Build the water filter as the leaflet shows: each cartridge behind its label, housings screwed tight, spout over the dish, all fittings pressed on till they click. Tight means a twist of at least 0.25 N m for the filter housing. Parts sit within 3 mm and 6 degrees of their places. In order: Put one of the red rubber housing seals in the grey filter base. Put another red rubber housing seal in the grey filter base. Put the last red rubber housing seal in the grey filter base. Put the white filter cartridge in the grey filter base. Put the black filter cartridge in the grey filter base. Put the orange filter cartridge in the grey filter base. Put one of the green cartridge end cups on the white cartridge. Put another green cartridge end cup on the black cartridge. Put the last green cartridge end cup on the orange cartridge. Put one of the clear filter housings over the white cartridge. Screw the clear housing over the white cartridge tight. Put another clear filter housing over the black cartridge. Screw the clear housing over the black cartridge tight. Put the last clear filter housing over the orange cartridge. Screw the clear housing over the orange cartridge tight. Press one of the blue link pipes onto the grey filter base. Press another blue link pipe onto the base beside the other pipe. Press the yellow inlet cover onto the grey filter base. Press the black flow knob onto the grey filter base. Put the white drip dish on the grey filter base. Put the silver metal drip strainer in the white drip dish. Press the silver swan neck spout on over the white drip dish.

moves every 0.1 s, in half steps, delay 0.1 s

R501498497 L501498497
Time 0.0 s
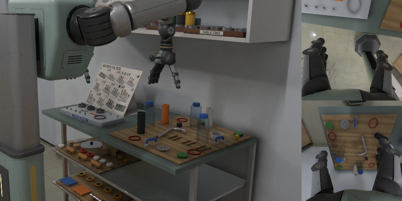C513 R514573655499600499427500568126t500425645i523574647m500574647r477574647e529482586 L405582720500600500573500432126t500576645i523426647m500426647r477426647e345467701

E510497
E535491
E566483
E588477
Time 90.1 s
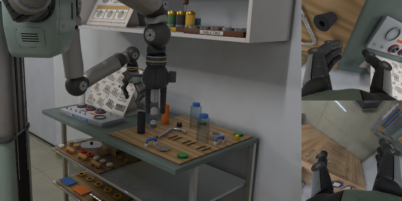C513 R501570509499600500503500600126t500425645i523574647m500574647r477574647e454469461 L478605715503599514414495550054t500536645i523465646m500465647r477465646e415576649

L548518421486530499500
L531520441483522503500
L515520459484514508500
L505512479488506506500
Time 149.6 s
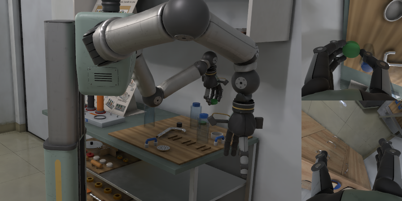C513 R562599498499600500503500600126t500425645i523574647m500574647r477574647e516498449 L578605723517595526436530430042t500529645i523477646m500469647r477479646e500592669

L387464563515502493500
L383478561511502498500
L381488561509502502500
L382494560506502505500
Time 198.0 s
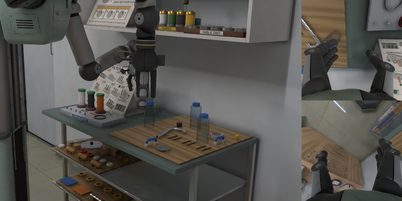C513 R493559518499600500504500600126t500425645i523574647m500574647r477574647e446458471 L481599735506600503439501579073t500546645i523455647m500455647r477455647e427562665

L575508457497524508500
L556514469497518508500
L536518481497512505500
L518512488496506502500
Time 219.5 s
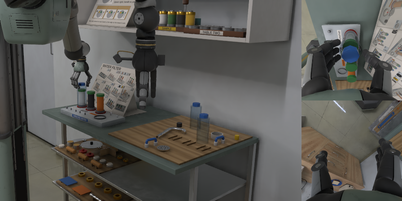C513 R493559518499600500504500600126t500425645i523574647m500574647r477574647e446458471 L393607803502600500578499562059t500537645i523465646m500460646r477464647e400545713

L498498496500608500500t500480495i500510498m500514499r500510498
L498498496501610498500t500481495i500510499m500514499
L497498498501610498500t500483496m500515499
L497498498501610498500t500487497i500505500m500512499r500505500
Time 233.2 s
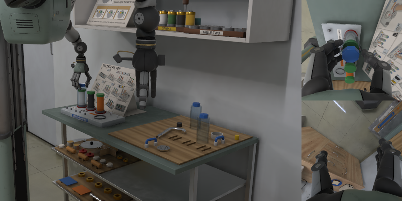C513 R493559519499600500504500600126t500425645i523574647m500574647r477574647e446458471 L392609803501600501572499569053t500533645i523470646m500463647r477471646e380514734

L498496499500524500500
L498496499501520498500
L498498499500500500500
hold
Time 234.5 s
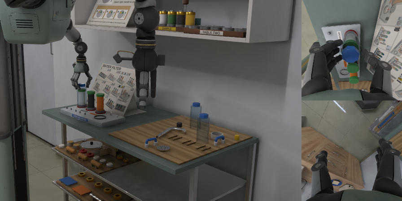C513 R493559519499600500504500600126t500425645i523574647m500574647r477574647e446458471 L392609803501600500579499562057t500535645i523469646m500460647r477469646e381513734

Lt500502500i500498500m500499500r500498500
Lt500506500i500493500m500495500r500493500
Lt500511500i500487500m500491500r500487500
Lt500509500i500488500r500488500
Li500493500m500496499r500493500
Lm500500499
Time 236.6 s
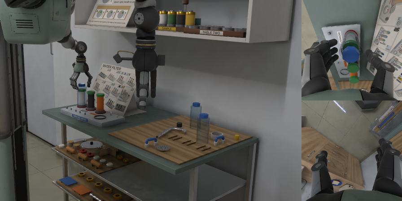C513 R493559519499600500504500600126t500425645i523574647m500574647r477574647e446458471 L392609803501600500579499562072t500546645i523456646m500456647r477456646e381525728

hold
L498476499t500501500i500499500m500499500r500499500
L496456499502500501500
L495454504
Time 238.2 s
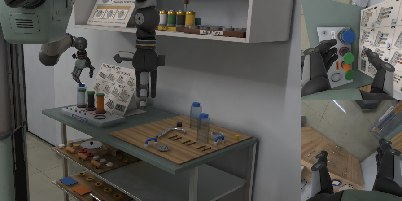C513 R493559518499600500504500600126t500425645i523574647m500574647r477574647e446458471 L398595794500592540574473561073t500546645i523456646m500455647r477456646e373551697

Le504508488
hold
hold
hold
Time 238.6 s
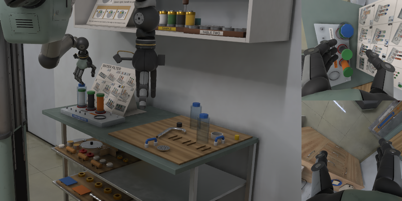C513 R493559519499600500504500600126t500425645i523574647m500574647r477574647e446458471 L402594791502590543573469561073t500546645i523456646m500455647r477456646e374554692

hold
hold
L497500500
hold
hold
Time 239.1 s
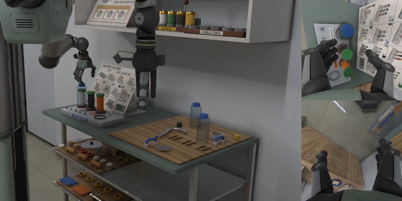C513 R493559518499600500504500600126t500425645i523574647m500574647r477574647e446458471 L402594791502590543573469561073t500546645i523456646m500455647r477456646e374554692

hold
B503500500
L498498499 B510498500
B521496500
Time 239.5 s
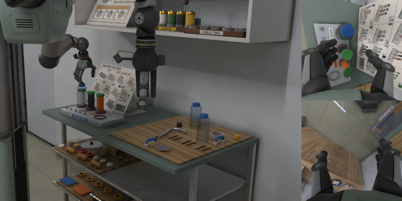C513 R493559518499600500504500600126t500425645i523574647m500574647r477574647e447458471 L402594791502590543573469561073t500546645i523456646m500455647r477456646e374554692

L504498498502500501500 B532494501
B542492501
B549491501
B553491501
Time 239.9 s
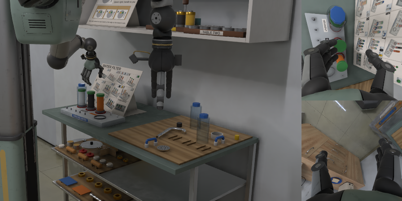C513 R508559515499600500504500600126t500425645i523574647m500574647r477574647e460458468 L416595788502590544573469561073t500546645i523456646m500455647r477456646e386553689

L501498498 B556490501
B556490501
B553490501
B549491501
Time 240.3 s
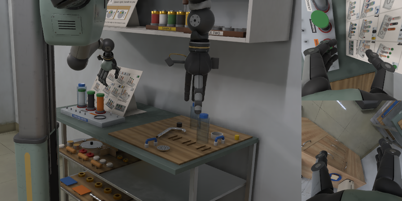C513 R534559510498600500504500600126t500425645i523574647m500574647r477574647e484458463 L441594783501590544573469561073t500546645i523456646m500455647r477456646e410553684

B542492501
B534494500
B524496500
B513498500
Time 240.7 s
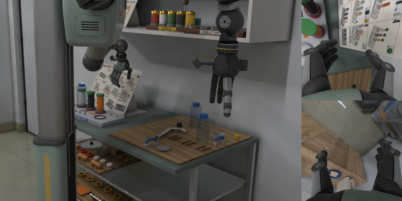C513 R551560506498600500504500600126t500425645i523574647m500574647r477574647e503458459 L458594779501590544573469561073t500546645i523456646m500455647r477456646e428553680

hold
hold
hold
hold
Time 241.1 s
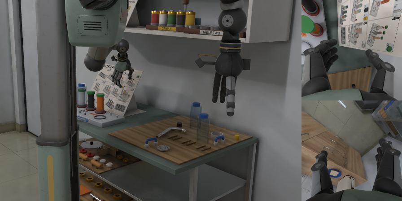C513 R552559506499600500504500600126t500425645i523574647m500574647r477574647e506458458 L458594779501590544573469562073t500546645i523456646m500455647r477456646e431553679

hold
hold
hold
hold
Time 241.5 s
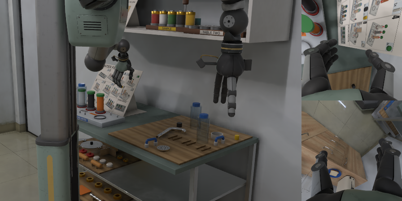C513 R553559506498600500504500600126t500425645i523574647m500574647r477574647e506458458 L460594779501590544573469561073t500546645i523456646m500455647r477456646e431553679

hold
hold
L523498485500500497500
L553502472496500495500
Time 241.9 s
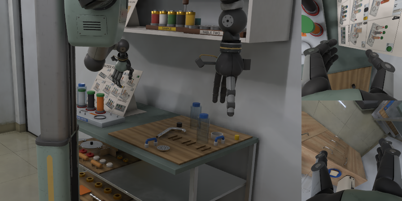C513 R552559506499600500504500600126t500425645i523574647m500574647r477574647e506458458 L459594778501590544572469562073t500546645i523456646m500455647r477456646e431553679

L578508457499500492500e546524477
L592512448501500488500e535528459
L599516441507500487500e494518444
L601516439511498485500e457506447
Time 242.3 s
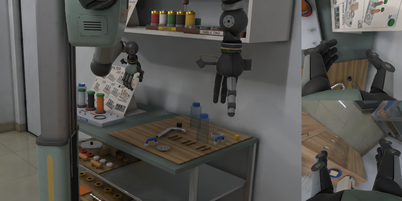C513 R553559506498600500504500600126t500425645i523574647m500574647r477574647e506458458 L478597769508590544570464562073t500546645i523456646m500455647r477456646e439558674

L601518435509498484500e458500460
L603516436502498484500e486504478
L608512443491498489500e549518486
L612508448482498494500e614530486
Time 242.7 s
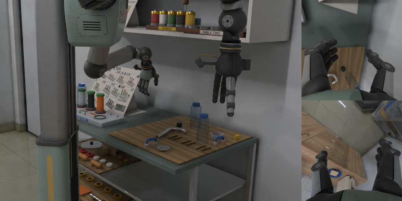C513 R552559506499600500504500600126t500425645i523574647m500574647r477574647e506458458 L501600755515587547565455562073t500546645i523456646m500455647r477456646e433559665

L614506449473498500500e655526484
L614502449468498507500e669510489
L611496449467498511500e654492498
L610494447469500512500e635480509
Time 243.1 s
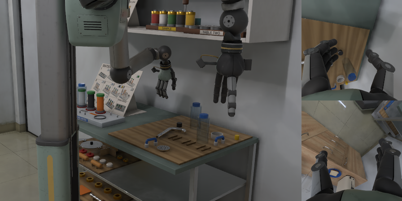C513 R553559506499600500503500600126t500425645i523574647m500574647r477574647e506458458 L526602743513595528564470570073t500546645i523456646m500455647r477456646e463564662

L607492444471502513500
L601492442473502513500
L585494448480502510500
L572500456484504508500
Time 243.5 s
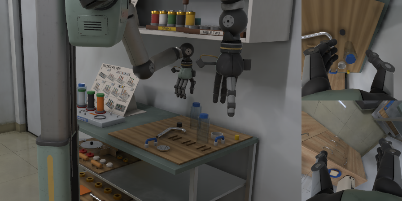C513 R552559506499600500504500600126t500425645i523574647m500574647r477574647e506458458 L549600731504600508567492574073t500546645i523456646m500455647r477456646e489558664

L553508464488504506500
L533512475493502503500
L515508486
L504502495498500499500
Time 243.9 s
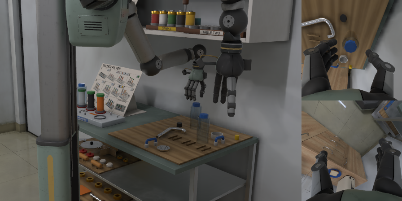C513 R553559506499600500504500600126t500425645i523574647m500574647r477574647e506458458 L560602724499600501569500573073t500546645i523456646m500455647r477456646e497554666

hold
L497498500
hold
hold
hold
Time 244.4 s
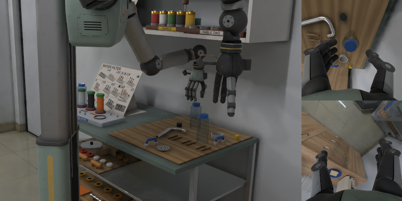C513 R553559506499600500504500600126t500425645i523574647m500574647r477574647e506458458 L560603724500600500569500573073t500546645i523456646m500455647r477456646e497554666

hold
hold
L498500499
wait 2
L497498500
hold
L497500500
L498514499
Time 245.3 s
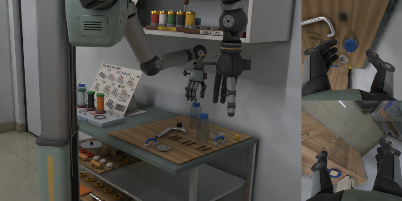C513 R552559506499600500504500600126t500425645i523574647m500574647r477574647e506458458 L560603724500600500569500573073t500546645i523456646m500455647r477456646e497554666

L498530499
L497538500
L500538500
L500534500
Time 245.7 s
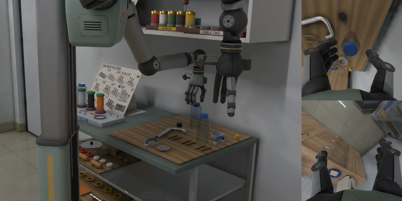C513 R552559506499600500504500600126t500425645i523574647m500574647r477574647e506458458 L560610724500600500568500573073t500546645i523456646m500455647r477456646e494555668

L498528499
L497514498
L497502500
hold
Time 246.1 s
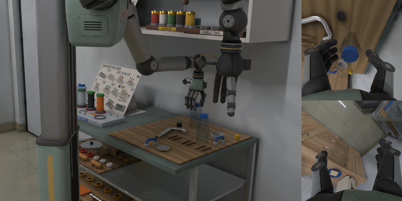C513 R552559506499600500504500600126t500425645i523574647m500574647r477574647e506458458 L560615724500600500568500573073t500546645i523456646m500455647r477456646e492555671

L498498499
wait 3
Lt500496500i500504500m500504500r500504500
Lt500493500i500507500m500507500r500507500
Lt500489500i500510500m500510500r500510500
Lt500488500i500512500m500511500r500512500
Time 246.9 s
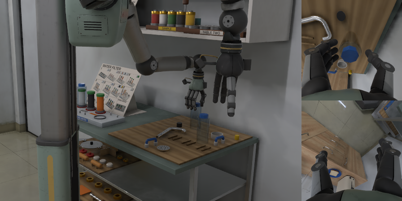C513 R552559506499600500504500600126t500425645i523574647m500574647r477574647e506458458 L560615724500600500568500573068t500544645i523458646m500458647r477459646e492555671

Lt500489500i500511500m500512500r500511500
Lt500498500i500501500m500501500r500501500
Lt500493499i500500499m500504499r500500499
Lt500487497i500501499m500507498r500502499
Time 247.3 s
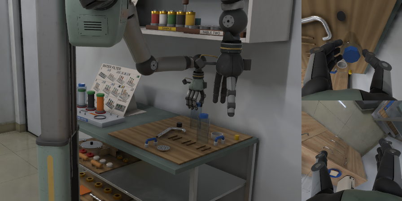C513 R552559506499600500504500600126t500425645i523574647m500574647r477574647e506458458 L560615723500600500568500573056t500536645i523469646m500463647r477468646e492555671

Li500503499m500509498r500504499
Lt500485496i500507499m500514498r500508499
Lt500486497m500515498r500509499
hold
Li500504500
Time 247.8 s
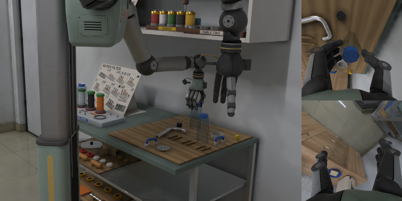C513 R552559506499600500504500600126t500425645i523574647m500574647r477574647e506458458 L560615724500600500568500573053t500534644i523471645m500463647r477469646e492555671

L494488501500498500500
L493470503501494498500
L485458507504482495500
L472454512507464490500
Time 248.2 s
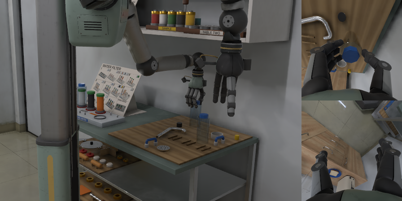C513 R553559506499600500504500600126t500425645i523574647m500574647r477574647e506458458 L559611724501600501566499575053t500534645i523471646m500463647r477469646e492555670

L454458519508448486500
L441468524509434484500
L434476526507428483500
L431480527507426483500
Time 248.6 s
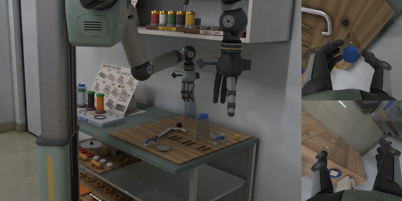C513 R552559506499600500504500600126t500425645i523574647m500574647r477574647e506458458 L549603729509599509528488595053t500534645i523471646m500463647r477469646e486560662

L431482527507428483500
L430484528507428483500
L427486529505426484500
L426486530503426482500
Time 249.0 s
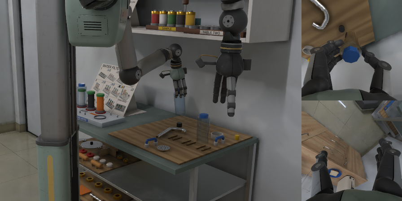C513 R552559506499600500504500600126t500425645i523574647m500574647r477574647e506458458 L535600735514597521471484594053t500534645i523471646m500463647r477469646e474564656

L426488530503426482500
L426488530502426484500
L423486531500426483500
L422486530501426481500
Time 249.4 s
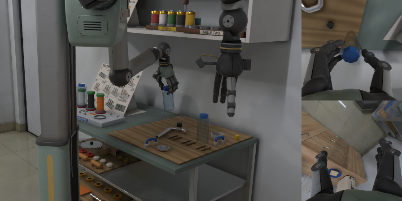C513 R552559506499600500504500600126t500425645i523574647m500574647r477574647e506458458 L519598742512595530424490564053t500534645i523471646m500463647r477469646e463565654

L422488530502426480500
L422486530502428480500
L420484529502428480500
L421484527504428481500
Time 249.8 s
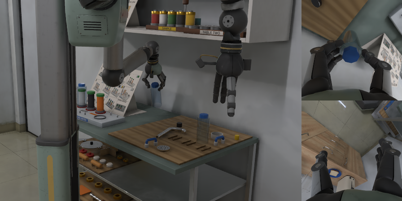C513 R552559506499600500504500600126t500425645i523574647m500574647r477574647e506458458 L502595749508593536401504513053t500534645i523471646m500463647r477469646e455566652

L421486527505426479500
L420484529506426477500
L418484527505428476500
L418482527505428476500
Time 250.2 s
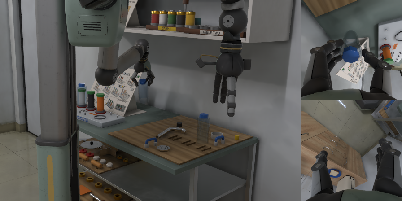C513 R552559506499600500504500600126t500425645i523574647m500574647r477574647e506458458 L485592755501591542411521459053t500534645i523471646m500463647r477469646e448565652

L422484530506430477500
L419484533506428477500
L421484534506430475500
L421484537506430472500
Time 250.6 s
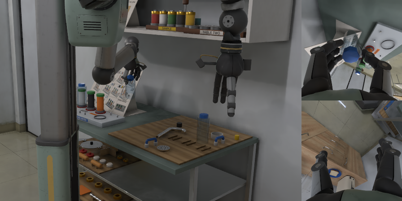C513 R552559506499600500504500600126t500425645i523574647m500574647r477574647e506458458 L467588762494589545450536421053t500534645i523471646m500463647r477469646e444564654

L423486541503430472500
L426486545501430471500
L424484546500430473500
L424482546498430472500
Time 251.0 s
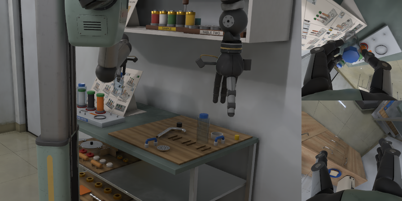C513 R553559506499600500504500600126t500425645i523574647m500574647r477574647e506458458 L451586771491590542506542410053t500534645i523471646m500463647r477469646e447563663

L424478546496428472500
L430478543492430474500e472460586
L430474543490428476500
L433476538489430477500
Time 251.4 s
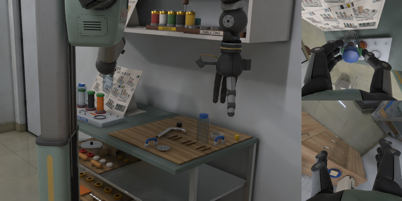C513 R552559506499600500504500600126t500425645i523574647m500574647r477574647e506458458 L435582781490594532560531426053t500534645i523471646m500463647r477469646e444557679

L435476532485430479500
L437476529484430481500
L439480523484430481500
L442486515486432482500
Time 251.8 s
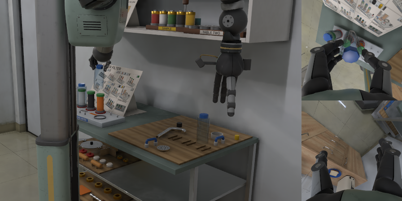C513 R552559506499600500504500600126t500425645i523574647m500574647r477574647e506458458 L421577788492599515593513466053t500534645i523471646m500463647r477469646e438544697

L448492507486436485500
L455500497488444489500
L464508491490456490500
L475516487493466493500
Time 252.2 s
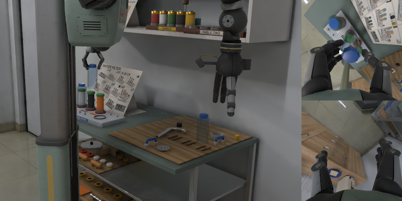C513 R552559506499600500504500600126t500425645i523574647m500574647r477574647e506458458 L411577789499600503599500511053t500534645i523471646m500463647r477469646e436532708

L485514489495478496500
L493508493
hold
hold
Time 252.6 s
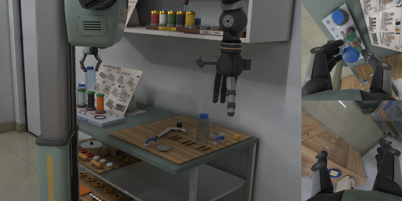C513 R552559506499600500504500600126t500425645i523574647m500574647r477574647e506458458 L409580787502600500597498524053t500534645i523471646m500463647r477469646e436530710

L498496499500500500500
hold
hold
hold
L498500496498500499500
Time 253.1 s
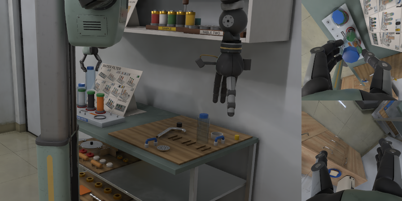C513 R552559506499600500504500600126t500425645i523574647m500574647r477574647e506458458 L409580788502600499597498524053t500534645i523471646m500463647r477469646e436529710

L498504496497500498500
L500502497
hold
hold
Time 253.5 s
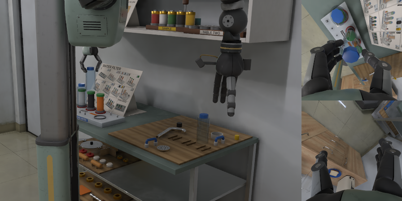C513 R552559506499600500504500600126t500425645i523574647m500574647r477574647e506458458 L409580787503600498597498524053t500534645i523471646m500463647r477469646e436529711

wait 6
L498498496
Li500504499r500507499
hold
hold
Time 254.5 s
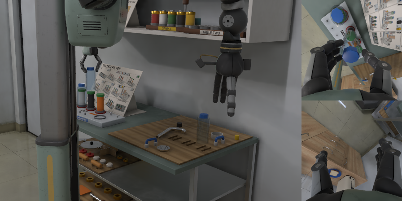C513 R552559506499600500504500600126t500425645i523574647m500574647r477574647e506458458 L409581787503600498597498524053t500534645i523472646m500463647r477469646e436529711

L497512498497500500500
L497528498
L498536499
L498536499
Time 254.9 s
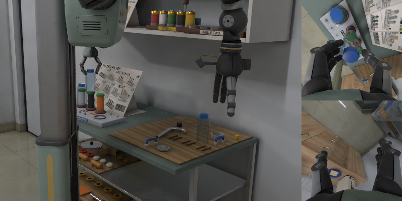C513 R552559506499600500504500600126t500425645i523574647m500574647r477574647e506458458 L409585787503600496597498524053t500534645i523472646m500463647r477469646e437529711

L497534498
L497534498
L498532499
L500532497
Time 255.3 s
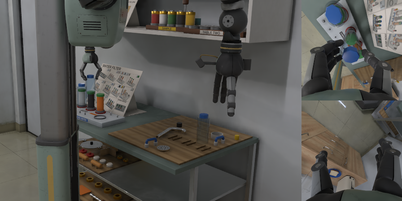C513 R552559506499600500504500600126t500425645i523574647m500574647r477574647e506458458 L409593787503600496597498524053t500534645i523472646m500463647r477469646e440529712

L497534498
L497534498
L498532499
L498528499
